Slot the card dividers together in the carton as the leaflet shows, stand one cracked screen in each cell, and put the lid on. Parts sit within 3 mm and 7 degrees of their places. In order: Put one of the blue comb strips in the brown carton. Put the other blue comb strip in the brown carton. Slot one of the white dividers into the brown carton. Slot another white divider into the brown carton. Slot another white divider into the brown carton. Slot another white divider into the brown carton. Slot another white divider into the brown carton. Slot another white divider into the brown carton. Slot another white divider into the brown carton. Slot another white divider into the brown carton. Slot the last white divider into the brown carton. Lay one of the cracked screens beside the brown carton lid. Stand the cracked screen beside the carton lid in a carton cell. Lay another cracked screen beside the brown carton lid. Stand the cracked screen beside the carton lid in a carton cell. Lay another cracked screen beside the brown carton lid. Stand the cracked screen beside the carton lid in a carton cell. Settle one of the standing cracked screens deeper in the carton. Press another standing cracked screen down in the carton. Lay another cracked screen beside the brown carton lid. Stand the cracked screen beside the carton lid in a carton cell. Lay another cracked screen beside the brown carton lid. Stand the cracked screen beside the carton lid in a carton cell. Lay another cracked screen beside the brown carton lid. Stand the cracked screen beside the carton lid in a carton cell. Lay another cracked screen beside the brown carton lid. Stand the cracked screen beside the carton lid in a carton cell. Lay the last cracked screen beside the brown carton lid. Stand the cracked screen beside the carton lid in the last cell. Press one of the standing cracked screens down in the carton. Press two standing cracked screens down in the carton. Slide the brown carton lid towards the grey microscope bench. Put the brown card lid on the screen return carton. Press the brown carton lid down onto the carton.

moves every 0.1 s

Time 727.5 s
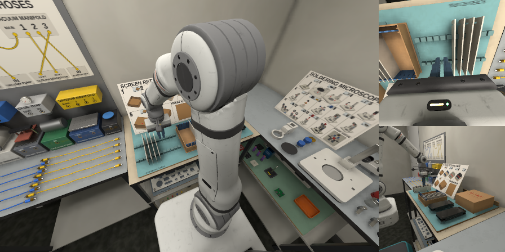C546 R462630354501600500408501461008e508517295 E477546

R475505489
R487510495
R495514498
R499514500
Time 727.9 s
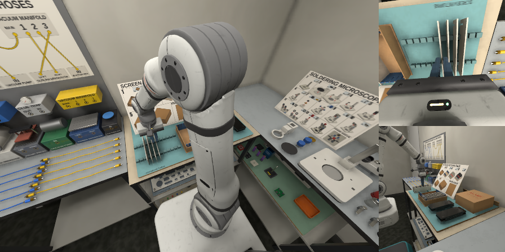C546 R455634351501600500408501461008e504518297 E477546

R500512500
R501511500
R501509499
R500506500
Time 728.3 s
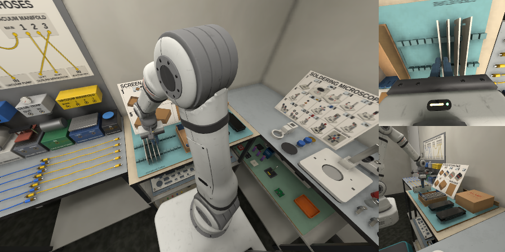C546 R455639351501600500408500461008e502519299 E477546

R500502500
hold
hold
hold
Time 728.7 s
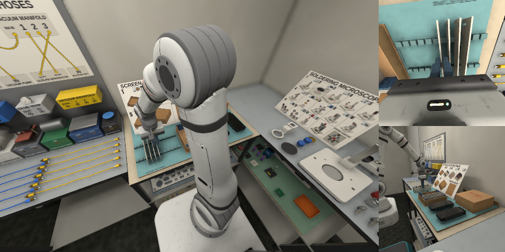C546 R455639351501600500408500461008e502519300 E477546

R500500500500500500492
hold
hold
hold
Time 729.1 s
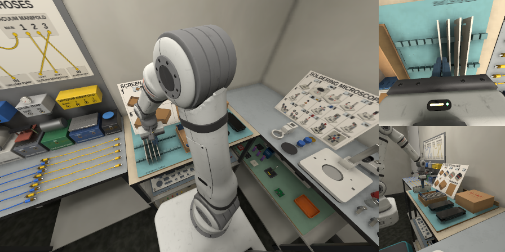C546 R455639351501600500408500461002e502519300 E477546

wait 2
R500494500
R500489500
R500483500
R499480500
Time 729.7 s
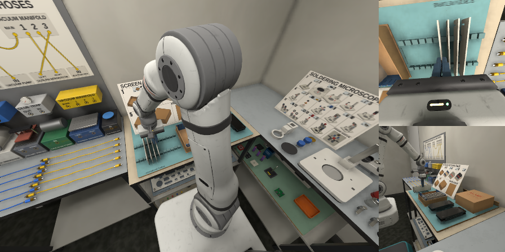C546 R455636351501600500408500461002e503519298 E477546

R500471501
R503465502
R517468507
R532477513
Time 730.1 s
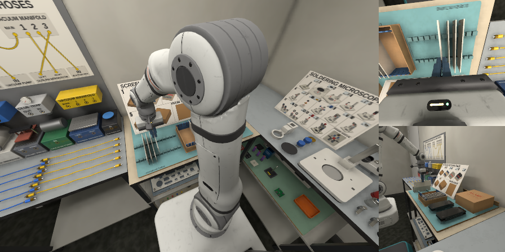C546 R458623352500600500408500461002e509517292 E477546

R545488518
R551495521
R553500522
R553502522
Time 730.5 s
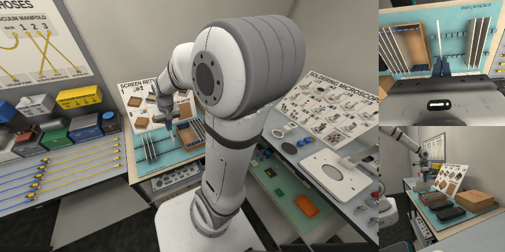C546 R474619359500600499408499461002e515516289 E477546

R552501521
R550500521
R543500518
R534502514
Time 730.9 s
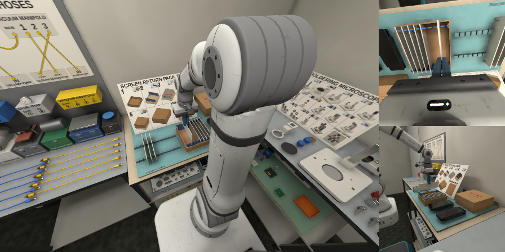C546 R495620368500600499408499461002e518516291 E477546

R521506509
R511510505
R504511502
R501511501
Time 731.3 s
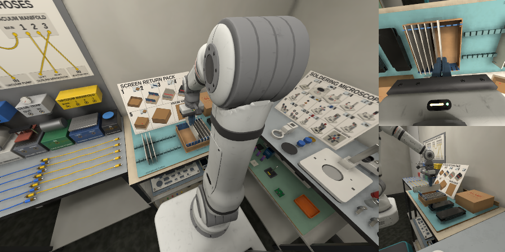C546 R503623371501600500408500461002e518516294 E477546

R500509500
R500508500
R500506500
R500507500
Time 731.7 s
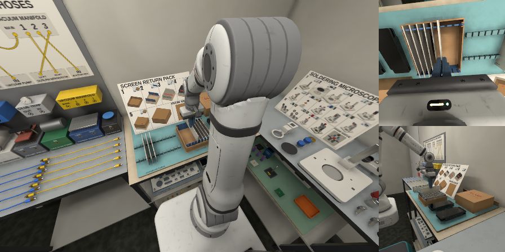C546 R503626371501600500408500461002e518517296 E477546

R500508500
R500510500
R500511500
R500512500
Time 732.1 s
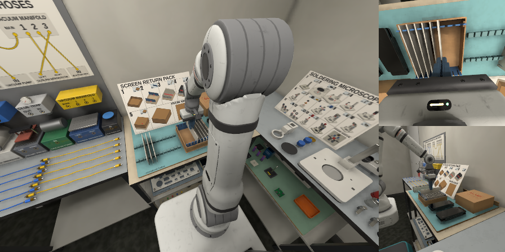C546 R503630371501600500408500461002e517517298 E477546

R500512500
R500512500
R500512500
R500511500
